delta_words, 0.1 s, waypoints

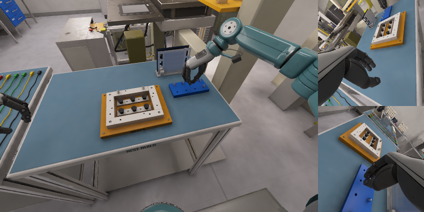R 142 372 457, -2 100 0, -100 -2 -9, 3, tips 16 36 124, 24 52 125, 7 56 126. L -398 309 196, 2 100 3, -52 4 -85, 29, tips 15 -25 124, 23 -69 125, 6 -69 126. Base. Head -14 50. Camera 446, 0 77 64, 100 0 0

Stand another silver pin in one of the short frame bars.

R left 61 up 12 near 17 cw 1 tipright 1 close 2t498508498i500499500m499493497 L right 0 open 1t500500500i500499501m500500500 B500500500
